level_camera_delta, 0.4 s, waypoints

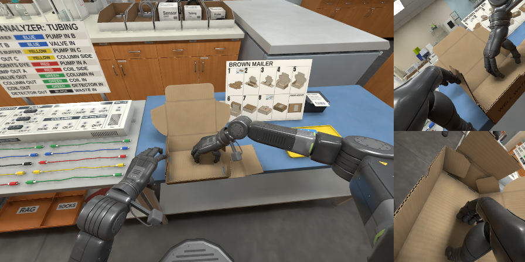R 40 581 365, -1 100 1, -100 -1 5, 59, tips 16 8 124, 21 82 125, 4 82 125, -12 83 122, -27 86 109. L -130 489 269, 13 88 46, -23 48 -84, 96, tips 15 12 123, 20 -94 127, 4 -107 126, -13 -107 121, -28 -104 102. Base. Head -3 46. Camera 1398, 0 74 68, 100 0 0

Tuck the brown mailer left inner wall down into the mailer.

R502512498500500501497t500502501i500500501m500500500r500500500l500500500 L518505503504485499500t500500500i501498500m500500499r500500500 E499500
